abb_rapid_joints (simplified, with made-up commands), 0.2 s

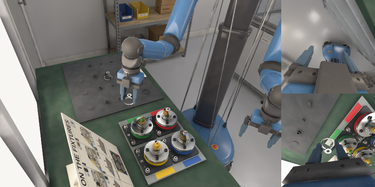R joints 6 26 92 2 -110 -13, 596 -262 113, 14 1 -99, -14 99 -1, 43. L joints 4 9 105 0 -114 -4, 477 240 46, 0 0 -100, 0 -100 0, 94. Torso joints 725. Base. Camera 1133 81 704, -66 -36 -66, -49 87 2
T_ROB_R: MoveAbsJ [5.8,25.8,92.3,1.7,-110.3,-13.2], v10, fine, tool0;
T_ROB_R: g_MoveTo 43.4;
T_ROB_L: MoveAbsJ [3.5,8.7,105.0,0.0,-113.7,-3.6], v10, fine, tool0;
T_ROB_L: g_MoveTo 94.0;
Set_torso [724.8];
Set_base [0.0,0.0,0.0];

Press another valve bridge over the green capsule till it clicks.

T_ROB_R: MoveAbsJ [-0.3,30.1,88.3,-2.0,-110.5,11.6], v300, fine, tool0;
T_ROB_R: g_MoveTo 33.8;
